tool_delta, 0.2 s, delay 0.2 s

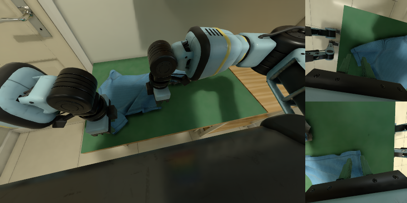R 23 379 234, 0 100 0, 20 0 -98, 26. L -154 372 124, 0 100 0, -20 0 98, 32. Base. Camera 430, 0 85 52, 100 0 0

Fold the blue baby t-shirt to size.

R500505503500500500500 L501495507500500500500 B500500500
